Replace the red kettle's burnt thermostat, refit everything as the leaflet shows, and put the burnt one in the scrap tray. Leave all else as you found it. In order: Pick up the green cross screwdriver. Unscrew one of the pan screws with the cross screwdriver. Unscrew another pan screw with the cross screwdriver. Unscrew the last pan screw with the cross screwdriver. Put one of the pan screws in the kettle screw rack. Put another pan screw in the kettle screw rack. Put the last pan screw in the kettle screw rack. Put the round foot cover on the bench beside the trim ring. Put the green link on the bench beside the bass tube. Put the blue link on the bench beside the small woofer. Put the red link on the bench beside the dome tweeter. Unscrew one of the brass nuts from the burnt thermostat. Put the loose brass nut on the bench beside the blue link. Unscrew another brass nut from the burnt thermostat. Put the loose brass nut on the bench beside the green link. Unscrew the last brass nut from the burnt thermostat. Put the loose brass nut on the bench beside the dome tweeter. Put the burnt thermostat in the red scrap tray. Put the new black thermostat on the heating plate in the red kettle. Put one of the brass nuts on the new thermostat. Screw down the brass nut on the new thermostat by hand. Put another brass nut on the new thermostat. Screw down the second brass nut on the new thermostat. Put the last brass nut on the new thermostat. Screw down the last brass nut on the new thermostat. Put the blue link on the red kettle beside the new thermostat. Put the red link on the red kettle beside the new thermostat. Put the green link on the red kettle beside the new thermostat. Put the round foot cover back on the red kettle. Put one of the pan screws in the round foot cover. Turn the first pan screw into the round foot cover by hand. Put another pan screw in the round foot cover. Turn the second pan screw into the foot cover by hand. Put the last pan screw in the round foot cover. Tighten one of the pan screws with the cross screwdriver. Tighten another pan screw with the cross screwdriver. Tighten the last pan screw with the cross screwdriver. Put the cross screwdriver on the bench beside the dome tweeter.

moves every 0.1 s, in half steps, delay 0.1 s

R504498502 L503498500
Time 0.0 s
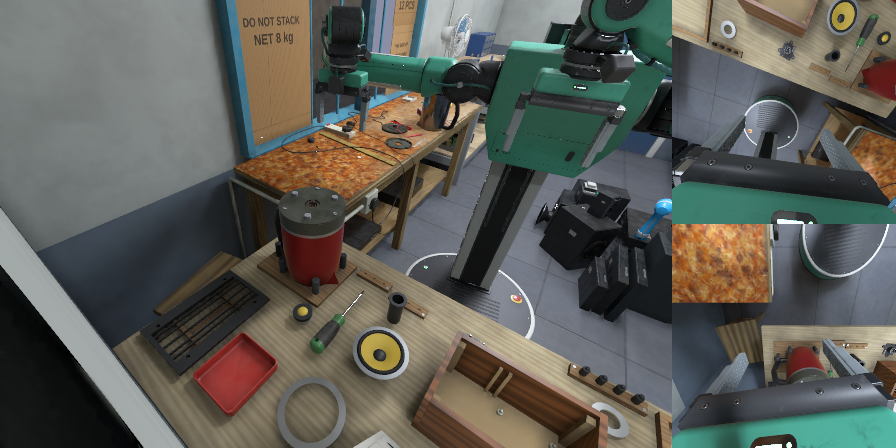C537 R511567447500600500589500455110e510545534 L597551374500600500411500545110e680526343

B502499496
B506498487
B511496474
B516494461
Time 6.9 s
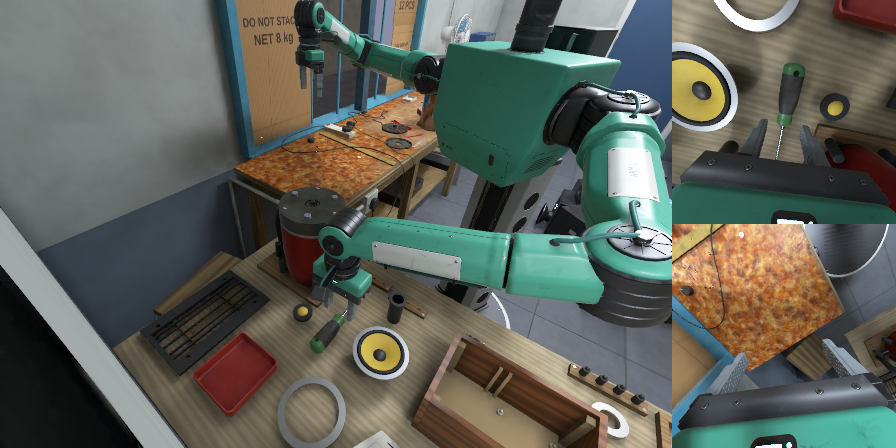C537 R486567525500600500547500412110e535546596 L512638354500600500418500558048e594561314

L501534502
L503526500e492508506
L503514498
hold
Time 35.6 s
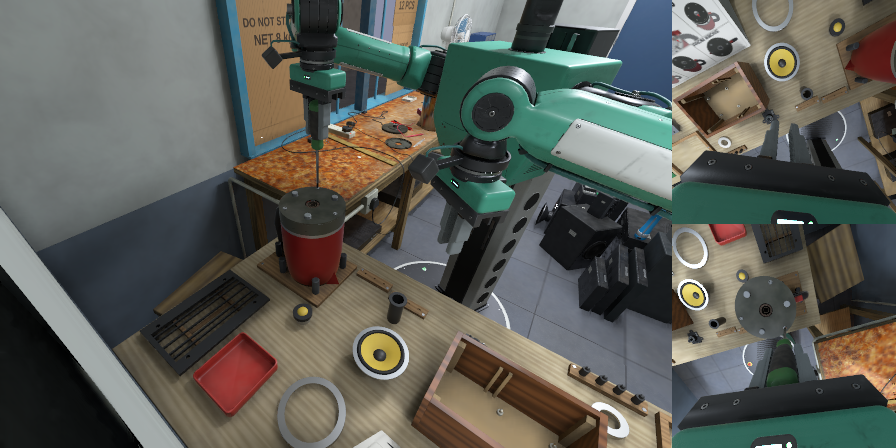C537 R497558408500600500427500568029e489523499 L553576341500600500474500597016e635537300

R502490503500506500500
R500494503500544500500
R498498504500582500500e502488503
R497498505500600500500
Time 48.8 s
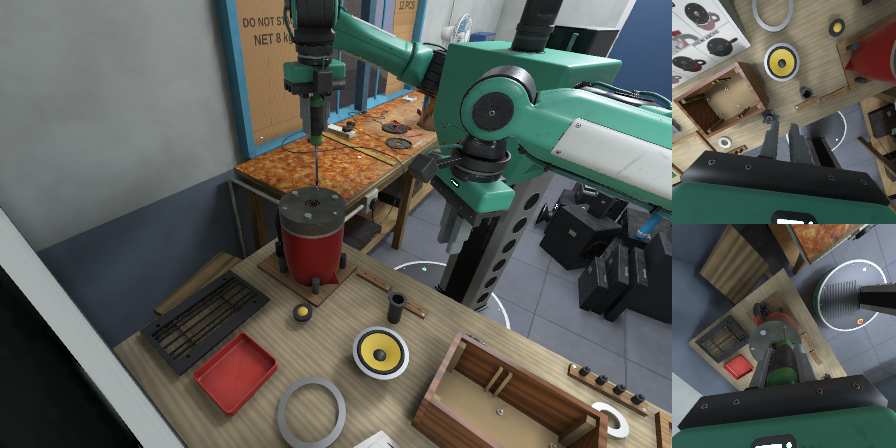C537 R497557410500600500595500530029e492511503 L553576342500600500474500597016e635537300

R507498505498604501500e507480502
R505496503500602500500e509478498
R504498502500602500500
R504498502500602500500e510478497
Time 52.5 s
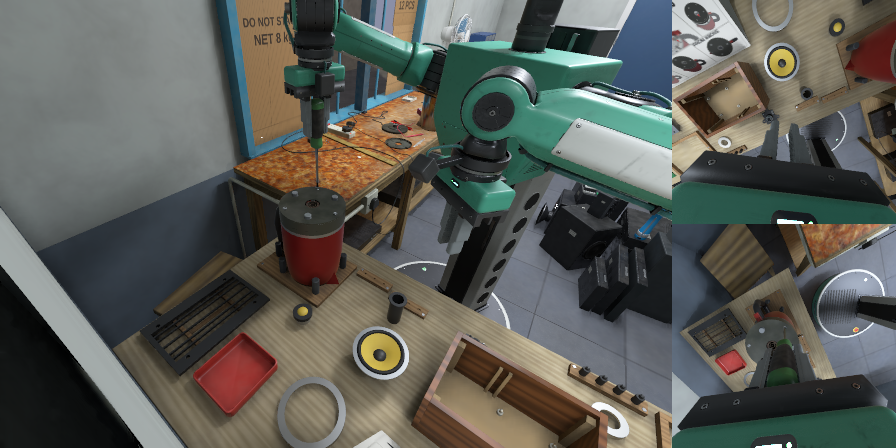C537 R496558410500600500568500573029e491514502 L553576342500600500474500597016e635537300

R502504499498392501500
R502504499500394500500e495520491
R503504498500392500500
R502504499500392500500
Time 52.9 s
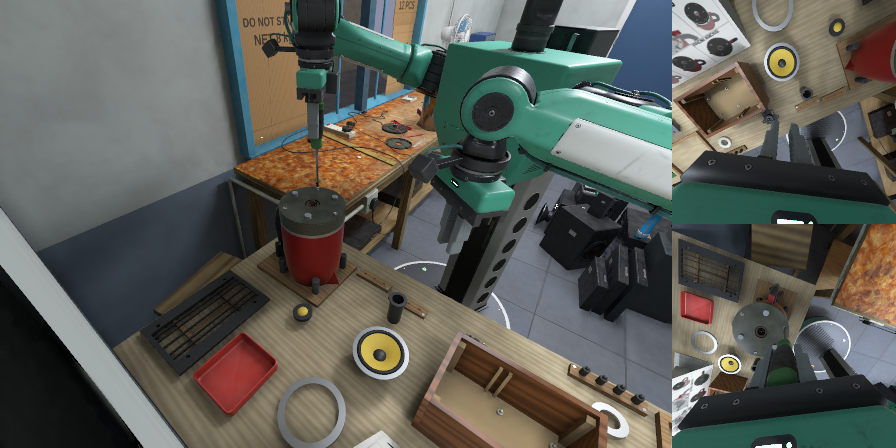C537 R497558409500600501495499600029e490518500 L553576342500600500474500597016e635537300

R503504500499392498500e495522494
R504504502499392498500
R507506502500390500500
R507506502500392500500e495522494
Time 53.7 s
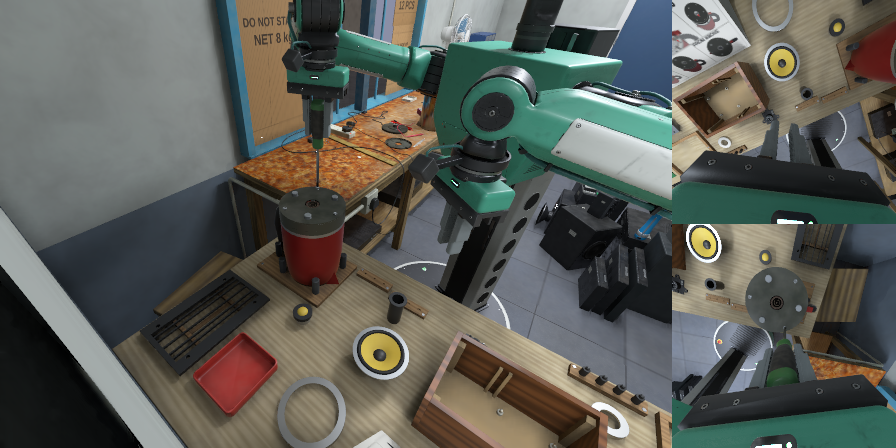C537 R498558408499600500403499523029e489524498 L553576342500600500474500597016e635537300

R501506504499498498500
hold
R501504502
R501496502
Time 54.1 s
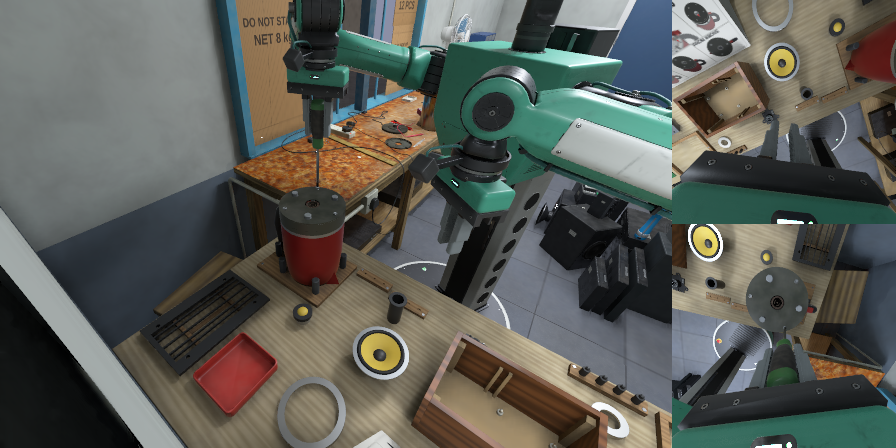C537 R498558408499600500403499523029e488525498 L553576342500600500474500597016e635537300

R501488502
R502478503e503486495
R504476502500506500500
R503482495500544500500
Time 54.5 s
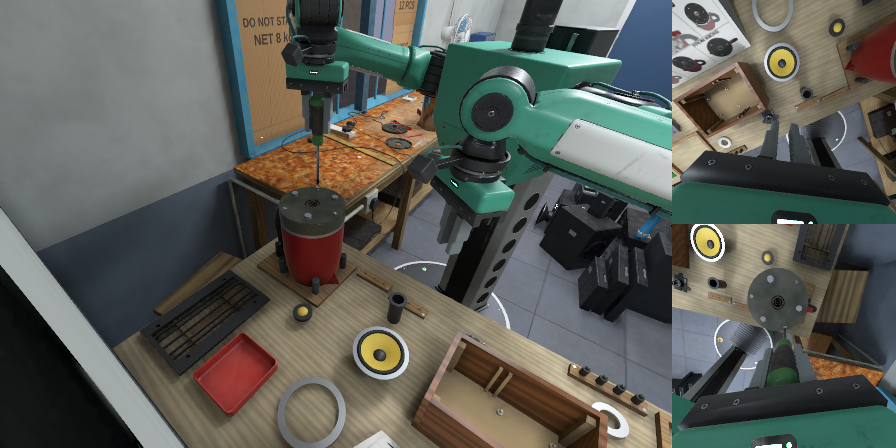C537 R498555408500600500403500524029e489522498 L553575342500600500474500597016e635536300

R503488488500584500500e508480484
R503494482500600500500e509478483
R505496483500604500500e508482481
R506498485501604502500e508484484
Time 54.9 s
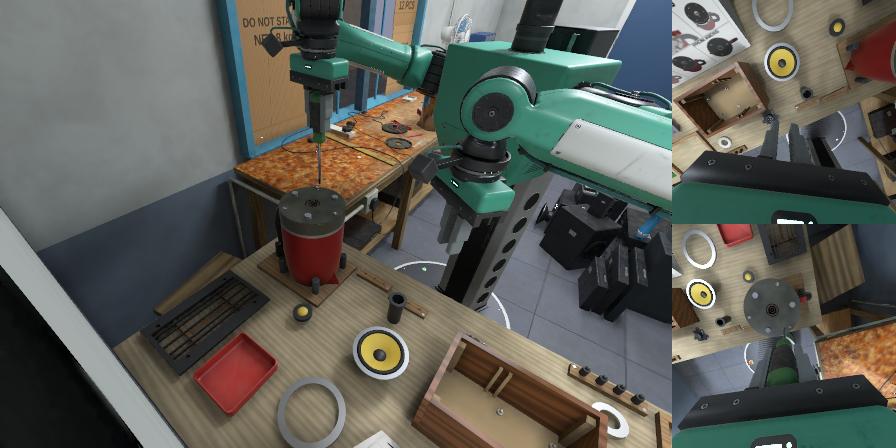C537 R498553404500600500442500581029e491518495 L553576341500600500474500597016e635537300

R504498486500604503500e508482484
R507498487498604501500e509482485
R509498485497604500500e509482485
R507498487500604500500e510480484
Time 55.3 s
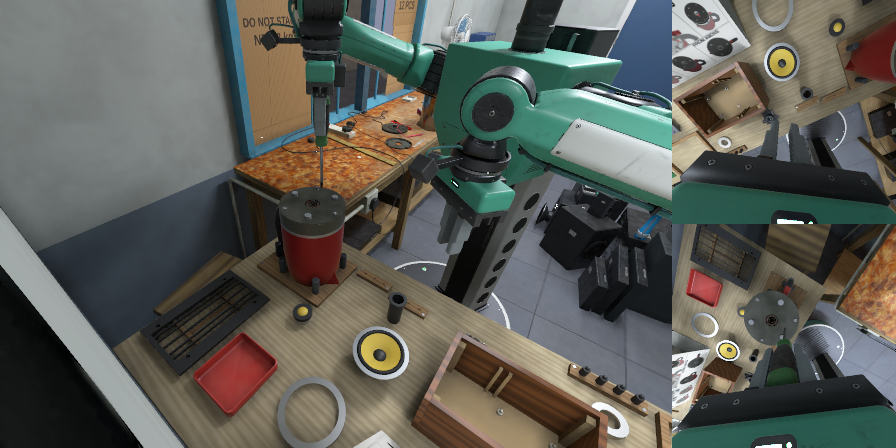C537 R500554400500600500517500599029e493513492 L553576342500600500474500597016e635537300

R508496488500606500500e510480484
R508498488500604500500e510482484
R508498488500604500500e512480486
R510496490500604500500e512480486
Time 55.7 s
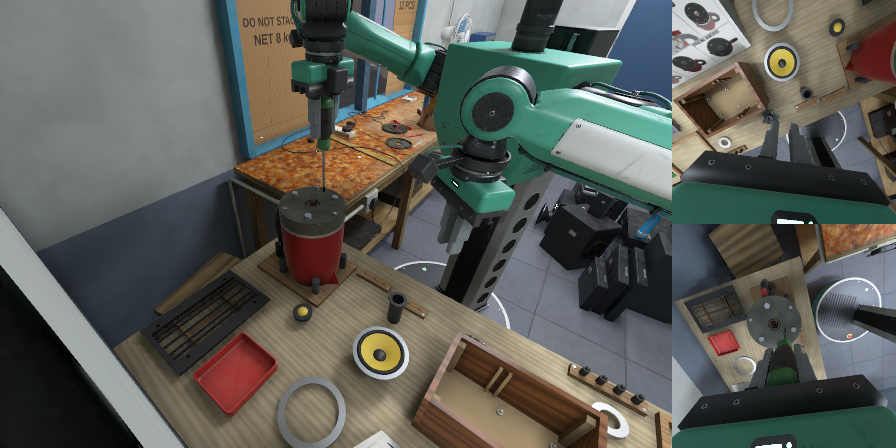C537 R501553397500600501582500557029e495508489 L553576342500600500474500597016e635537300

R510496487498604501500e513480484
R512496486498604501500e515478483
R513498484500604500500e515478480
R513498484499604498500e515478480
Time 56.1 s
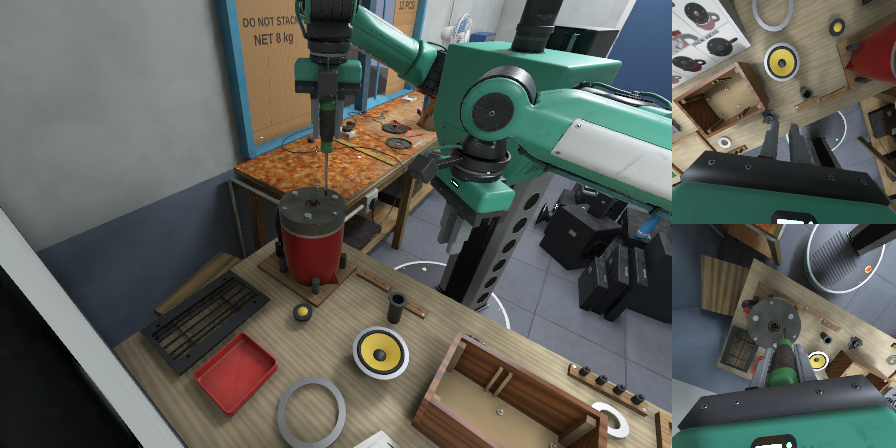C537 R504553393500600501598500481029e498503486 L553575342500600500474500597016e635537300

R513498484497606500500e518476481
R512496486498604501500e519476479
R513498484500604500500e520478477
R513500482500604500500e523476474
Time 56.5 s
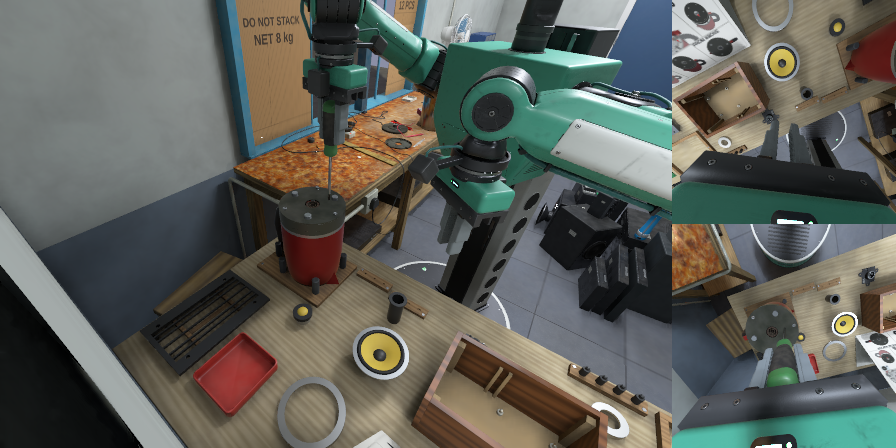C537 R506553389500600501555500416029e503497482 L553575342500600500474500597016e635537300

R511500481498604501500e524476476
R508502488498604501500e521478481
R506504495499604498500e520478487
R502506499499604498500e520478489
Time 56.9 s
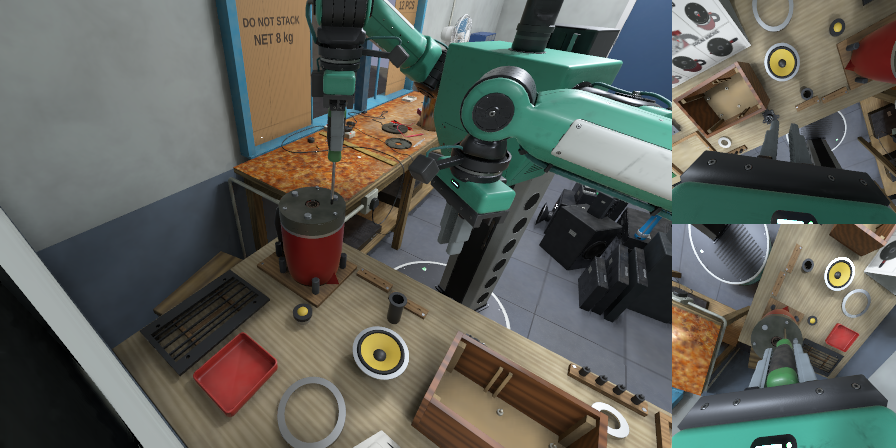C537 R508554385500600500479500402029e508491479 L553576341500600500474500597016e635537300

R500504500498598501500
R501500502498560501500
R502498503500520500500
R501498504500504500500
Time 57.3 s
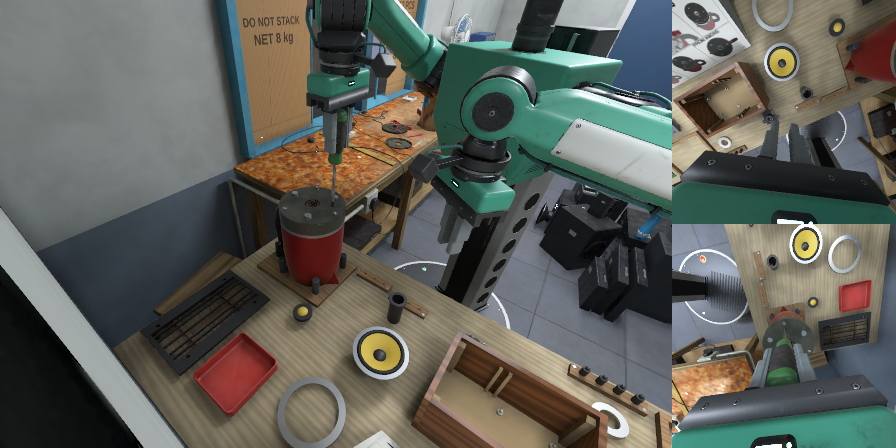C537 R508555385500600500437500422029e510488478 L553576342500600500474500597016e635537300

hold
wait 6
R504502499
R509506495
R509506495
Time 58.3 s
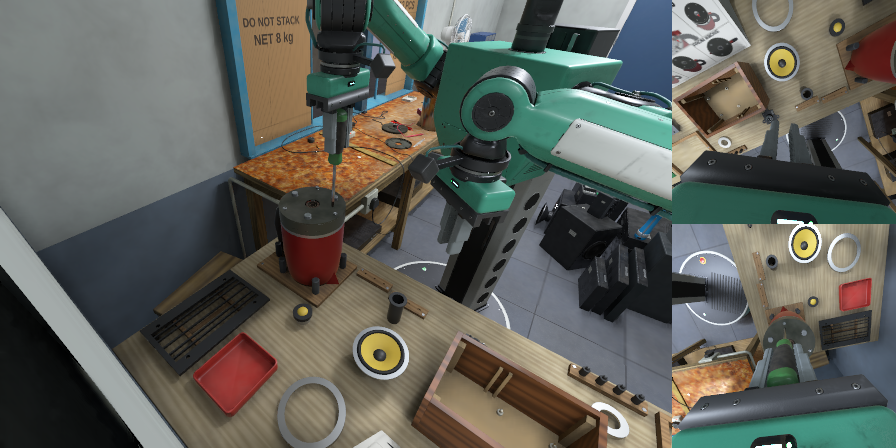C537 R508556384500600500437500422029e510488477 L553576342500600500474500597016e635537300

R506504498
R504502502
R501502504
R501504504
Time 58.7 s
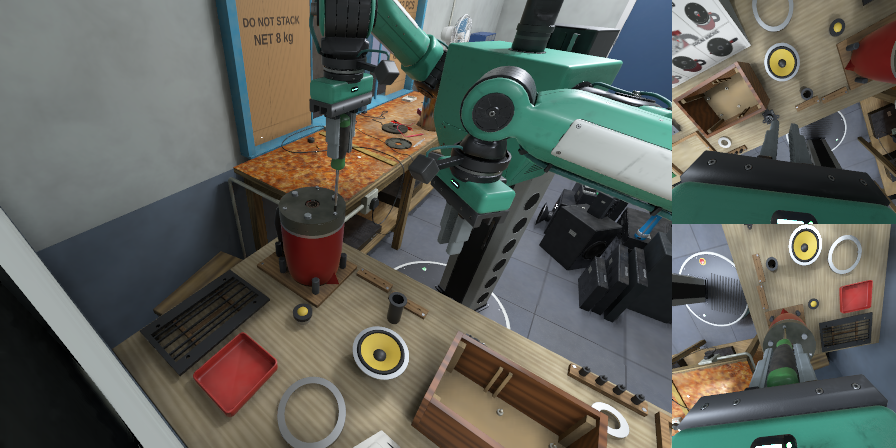C537 R509557383500600500437500422029e510489476 L553576341500600500474500597016e635537300

R501506504
R501506502
R500506500
R500506503
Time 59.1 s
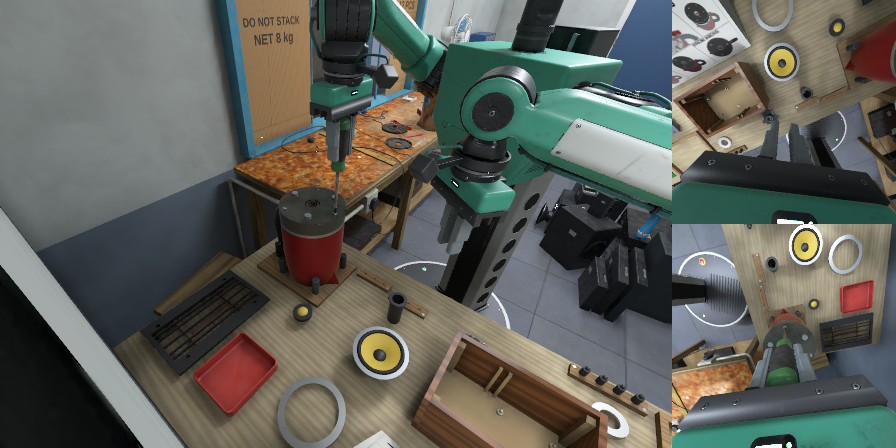C537 R509558383500600500437500422029e510489476 L553575342500600500474500597016e635536300

R500508503
R500510503
hold
hold
R500508503501456502500e492514496
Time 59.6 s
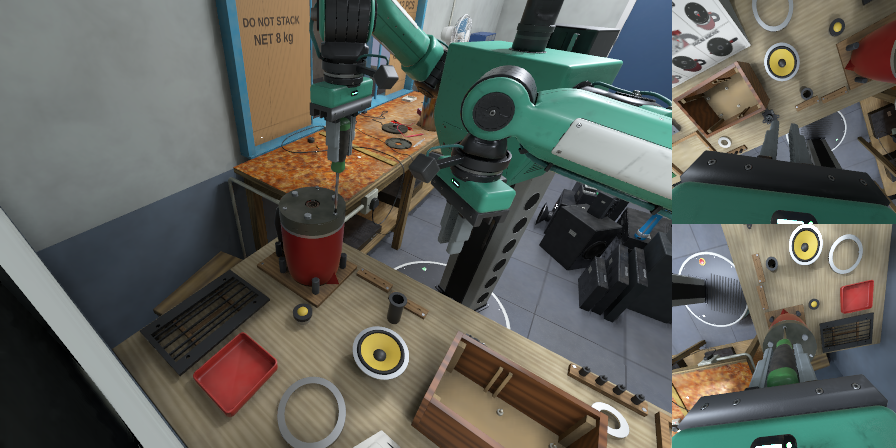C537 R509558383500600500437500423029e510490476 L553576342500600500474500597016e635537300

R501508504500412500500e482526499
R499508506500396500500e476534502
R501508507500396500500e475536504
R501506507500396500500e477536503
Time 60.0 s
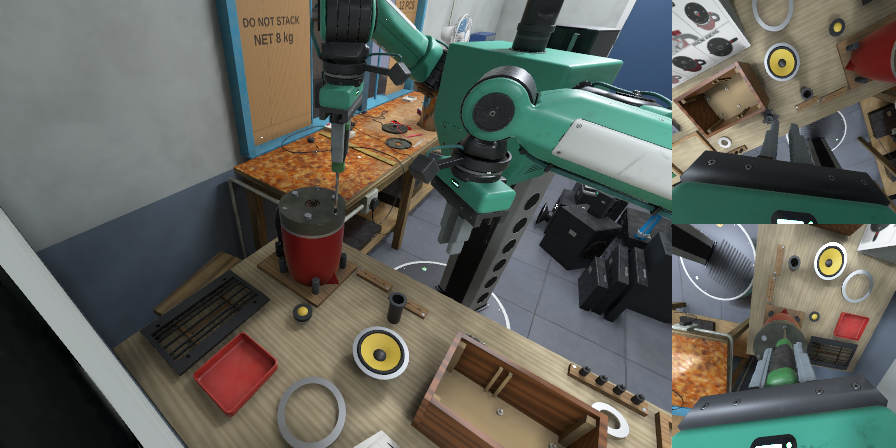C537 R509559384500600501493501400029e506495477 L553576342500600500474500597016e635537300

R499506508500394500500
R499504508502396499500e480534501
R499504506502396499500
R499504506502396499500e485532497
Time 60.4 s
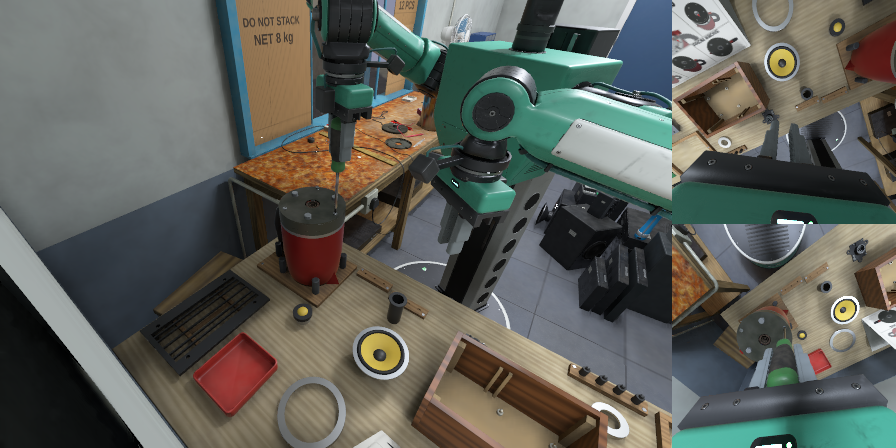C537 R509559385499600500566500425029e502501478 L553576342500600500474500597016e635536300

R498506504502396499500
R498506504502398499500e486532496
R498506504502396499500
R498506504502396499500e489530496
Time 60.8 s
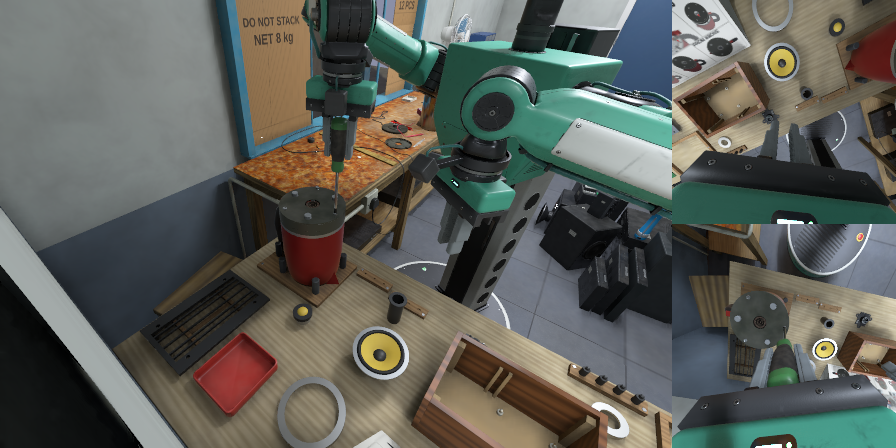C537 R509559385499600500600501493029e499507478 L553575342500600500474500597016e635536300

R497506502502396499500
R497506502502396499500e492528493
R498506501502396499500
R498506501502396499500e494526492
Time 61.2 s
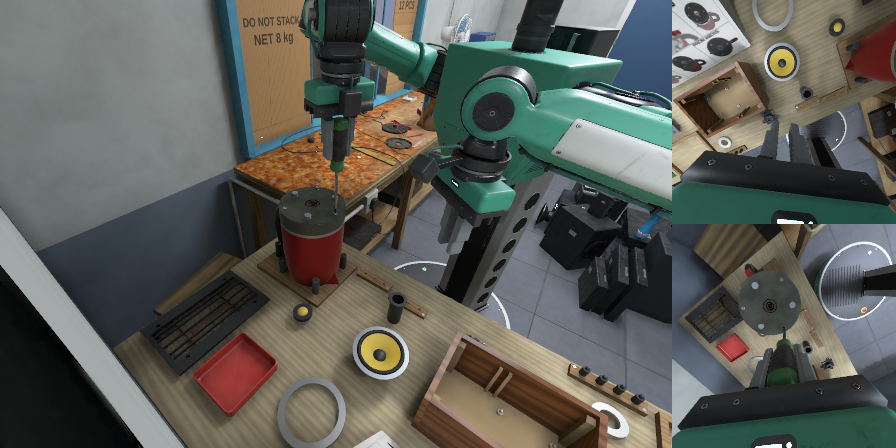C537 R508559384499600500576500566029e497512477 L553576342500600500474500597016e635537300

R500506500502396499500
R501506502500396500500e494524492
R501506502500394500500
R501506502502396499500e497520493
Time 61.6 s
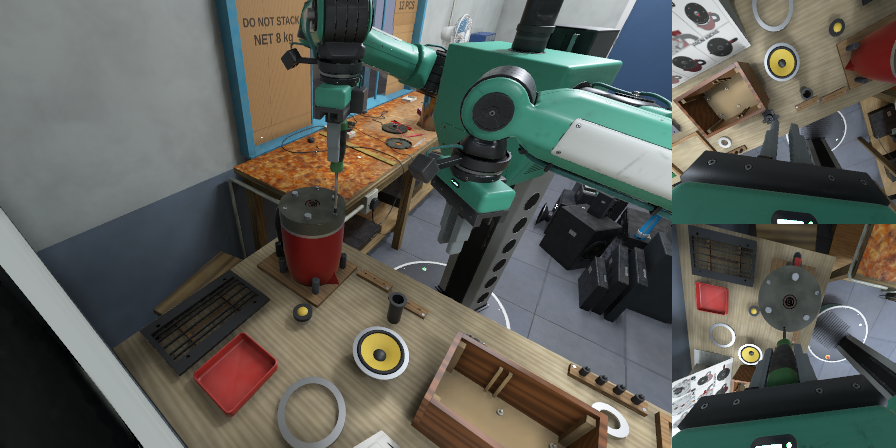C537 R508559384499600500507500600029e496516476 L553575342500600500474500597016e635537300

R501506502502396499500
R503506500502396499500
R503506500502404499500e498518491
R502506503500440500500
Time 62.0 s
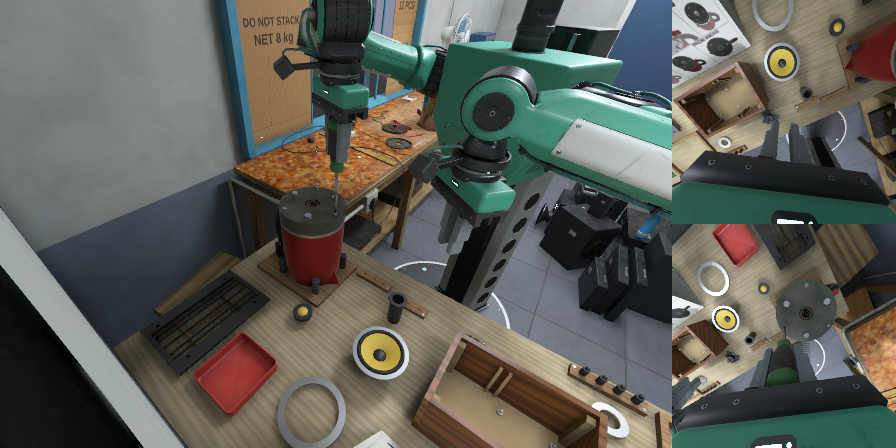C537 R508558383500600500435500576029e496519474 L553576342500600500474500597016e635536300

R502506503500478500500
hold
hold
R500498503
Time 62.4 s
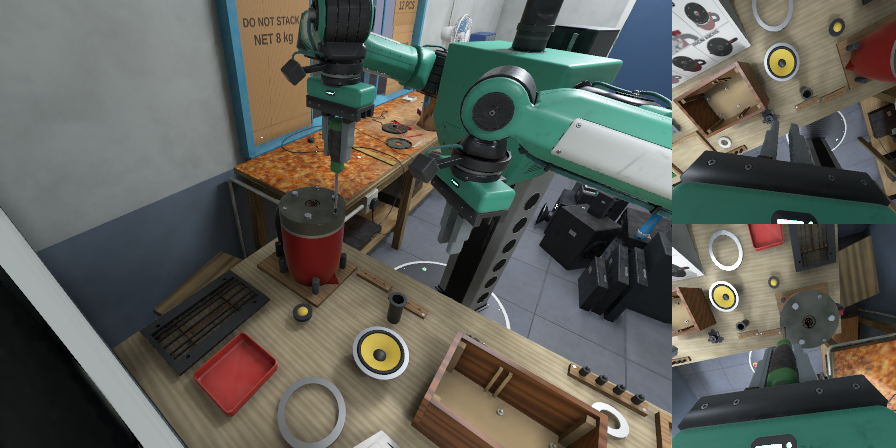C537 R508558383500600500422500563029e496519474 L553576342500600500474500597016e635536300

R500492503
R501490504
R501490504500508500500
R501492504500544500500
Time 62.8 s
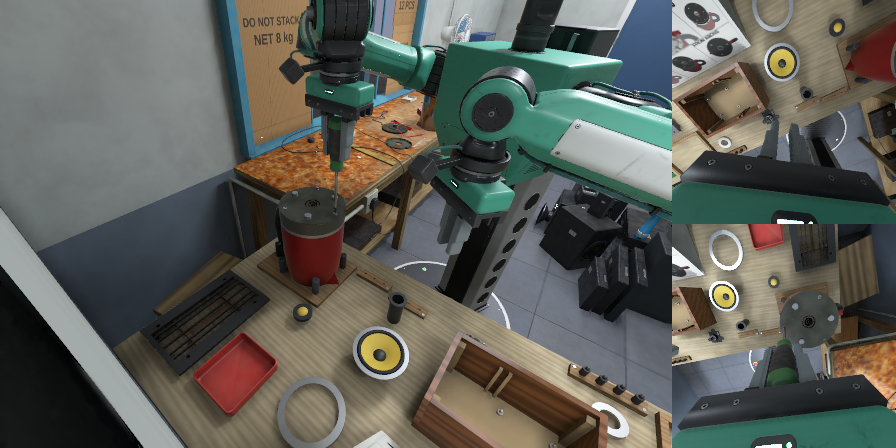C537 R508558383500600500423500564029e496519474 L553576341500600500474500597016e635536300

R499496506500582500500e502490503
R499498506500600500500
R501498507500602500500e504484505
R501498507501602502500
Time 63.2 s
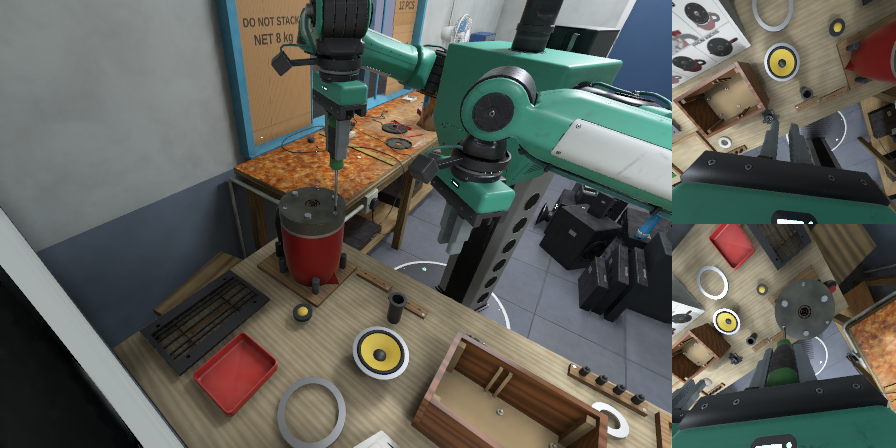C537 R508557384500600500474500596029e497516475 L553576342500600500474500597016e635537300

R501496507501602502500e505482503
R502498506498602501500
R502498506498602501500e505484503
R502498506500604500500
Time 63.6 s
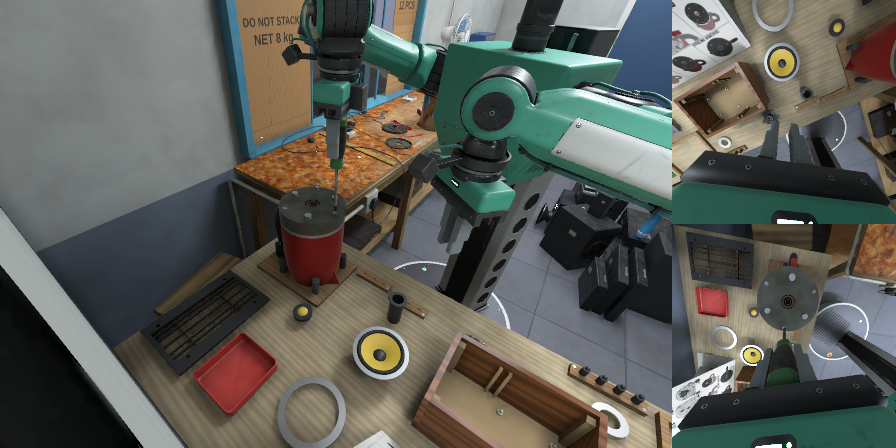C537 R508557384499600500549500587029e498512477 L553576342500600500474500597016e635537300

R504496505500604500500e508480501
R504498505500602500500
R505498503500602500500e508480501
R505500503499604498500
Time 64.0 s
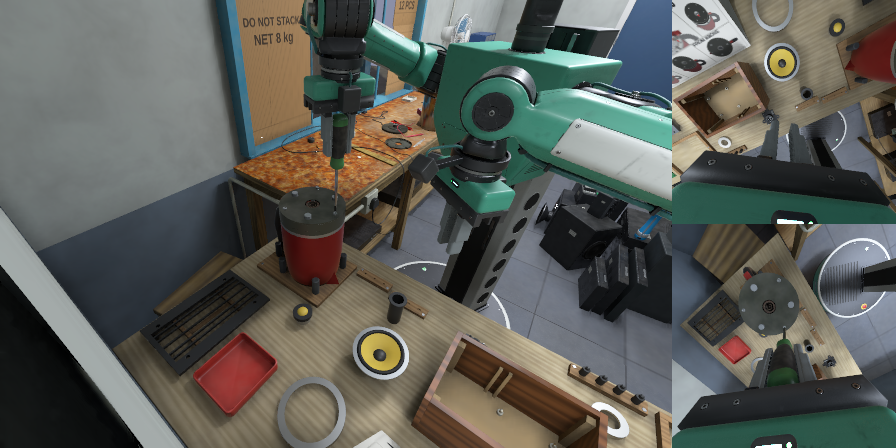C537 R508557385500600501596500527029e499507477 L553575342500600500474500597016e635537300

R502496503498602501500e510478500
R504498505500602500500
R505498503500602500500e515474496
R506500501500602500500
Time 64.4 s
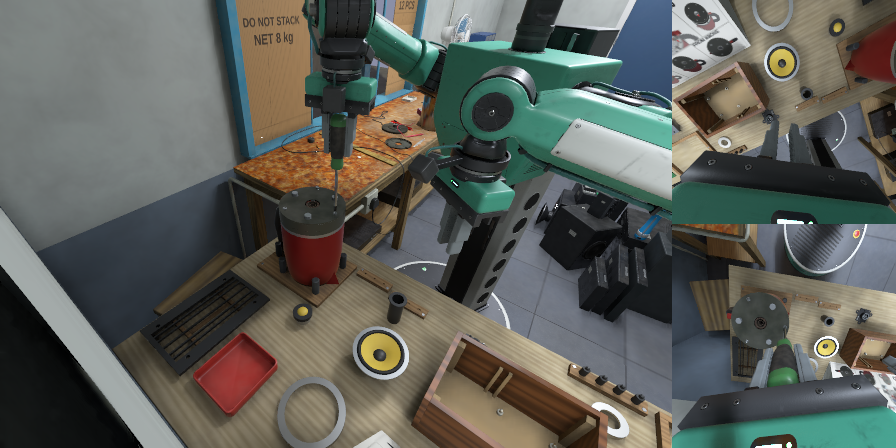C537 R509557385500600501587500451029e502501478 L553576342500600500474500597016e635537300

R506496501498604501500e516474495
R504498502498602501500
R501496502498604501500e518474493
R500498500500604500500
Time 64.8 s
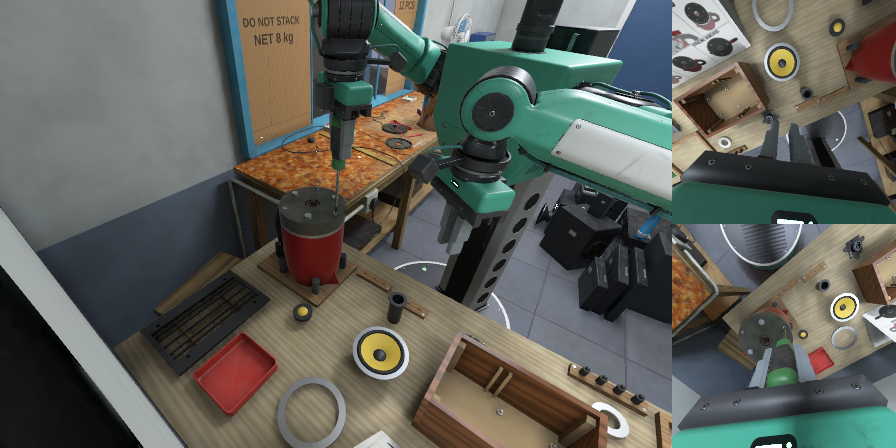C537 R510558384500600500527501404029e506495477 L553576341500600500474500597016e635537300

R500496497499602498500e521474491
R502498499498602501500
R501498502498596501500
R500502503500560500500
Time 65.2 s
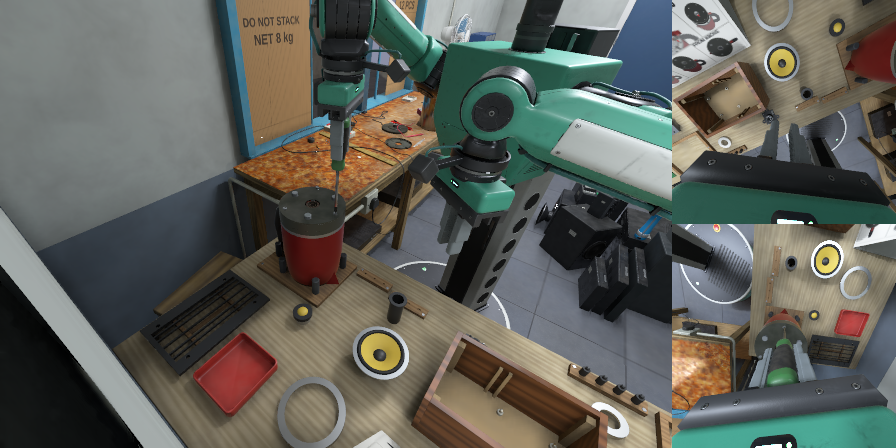C537 R510557383500600500452500413029e510489476 L553576341500600500474500597016e635536300

R500506503
R498508501e502502493
R500506503
R502506503
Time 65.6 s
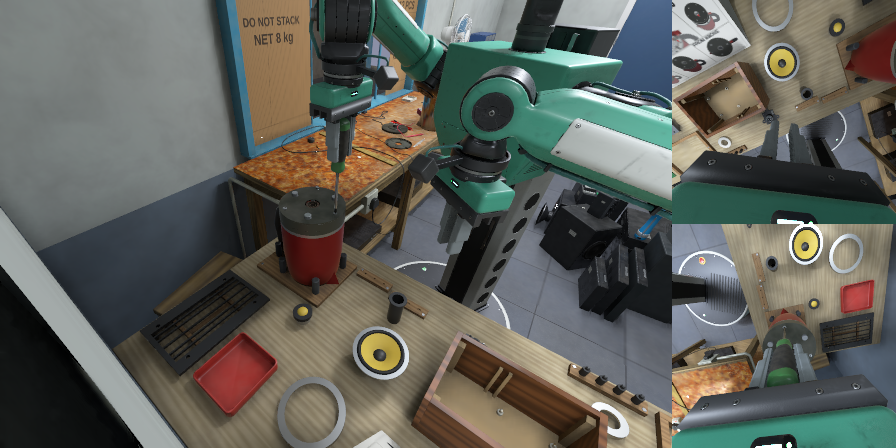C537 R509558383500600500437501422029e511489476 L553575342500600500474500597016e635536300

hold
R500506503500500500500
R500506503
R501506504500492500500
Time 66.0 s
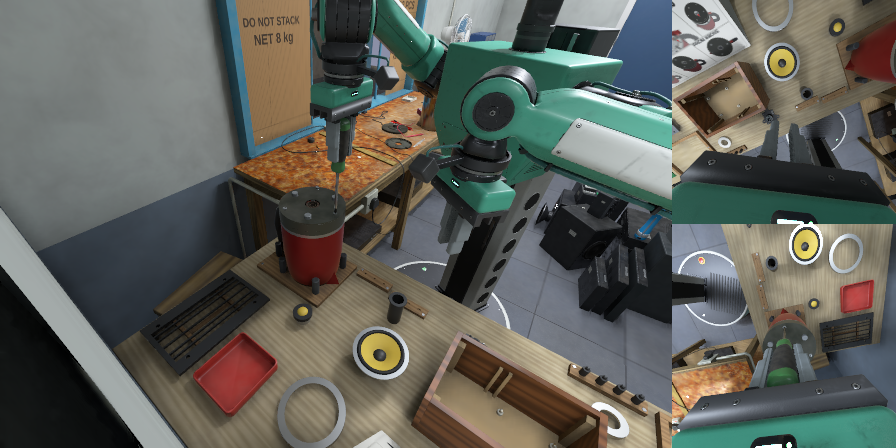C537 R509558383500600500437500422029e511489475 L553576342500600500474500597016e635537300

R502506506500456500500
R502506506500416500500e477530503
R501506507500400500500
R499506508499396498500e475536504
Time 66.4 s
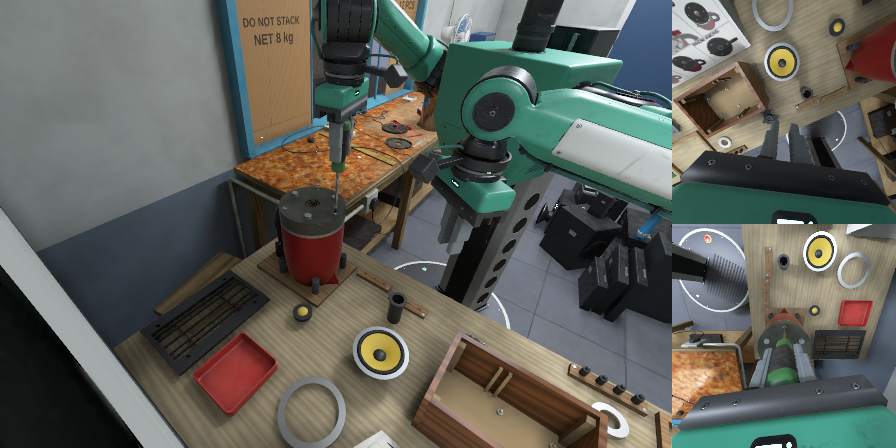C537 R510558384499600500474500404029e507493477 L553575342500600500474500597016e635536300

R498506507500394497500
R498508507502394499500e478538497
R499508506500396500500e480534498
R499508506500396500500e482534499
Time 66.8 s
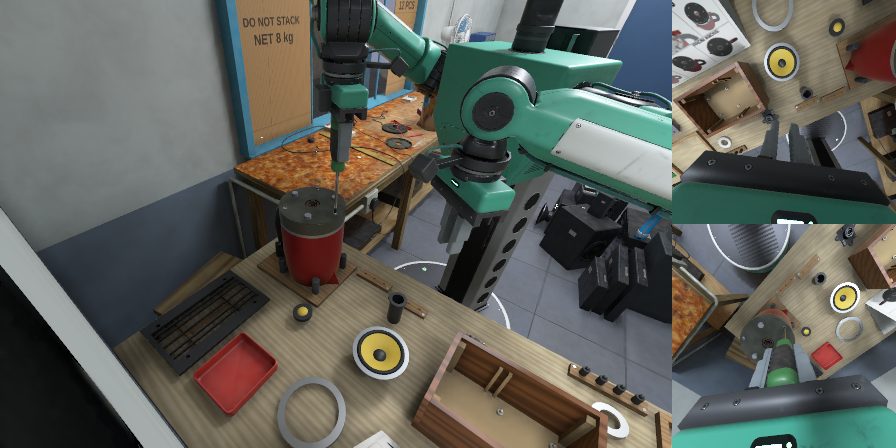C537 R509558384500600500549500413029e503499478 L553575342500600500474500597016e635537300

R497506505500394500500e482536497
R495506504502394499500
R497504505502396499500e486532496
R498504504500396500500
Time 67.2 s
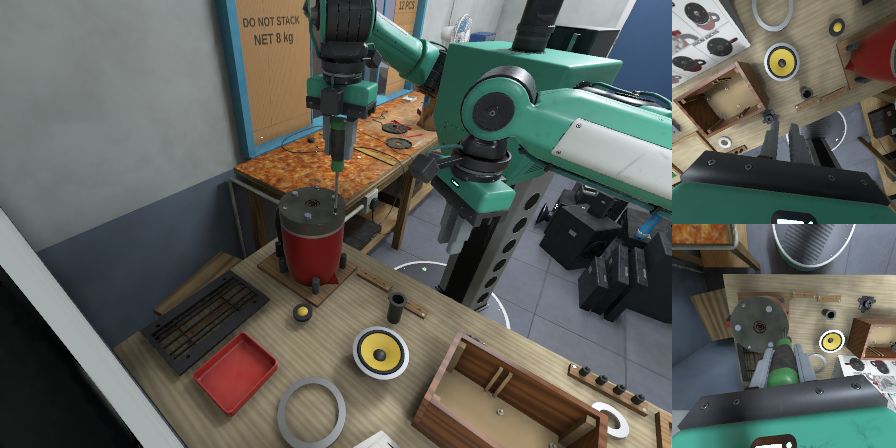C537 R508558385500600500596500473029e500505478 L553576342500600500474500597016e635537300

R499504506500394500500e489528496
R500504503500394500500
R498504501502396499500e491528492
R498504501502396499500
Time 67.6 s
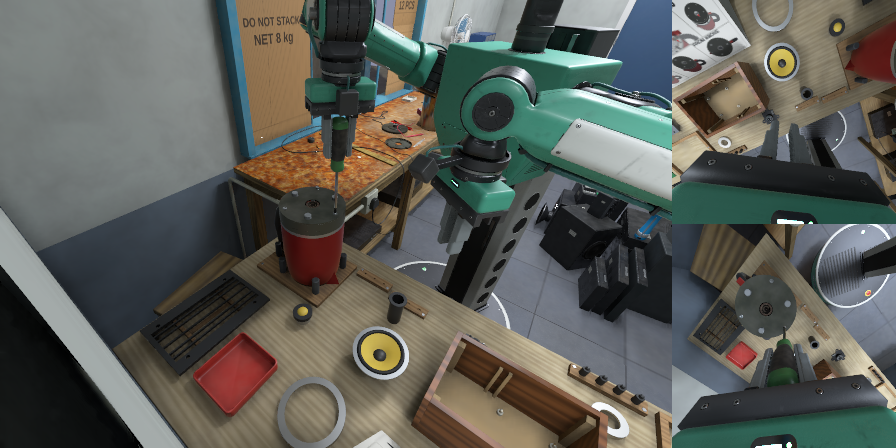C537 R508558385499600500587501549029e498510477 L553575342500600500474500597016e635537300

R498504501502394499500e492528493
R498504501502394499500
R498504501502394499500e495524491
R501504502500394500500
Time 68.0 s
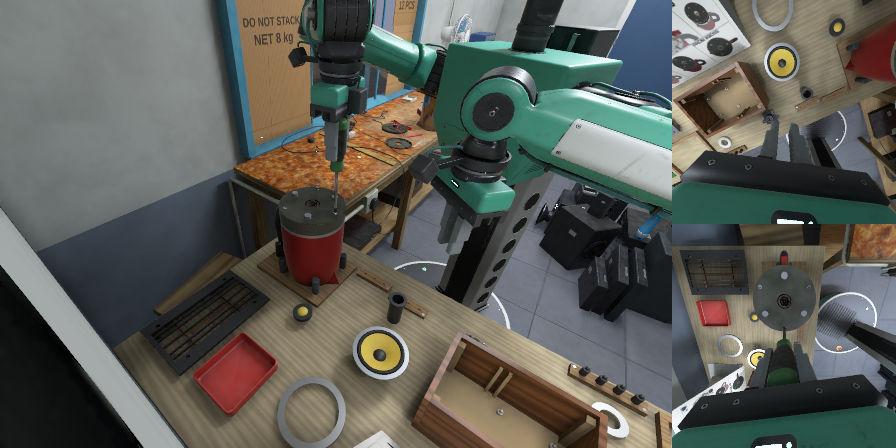C537 R508558384500600500527500596029e497514476 L553576341500600500474500597016e635537300

R501504502500394500500e495522491
R501504502500394500500
R501504502502394499500e497524490
R501502502502402499500
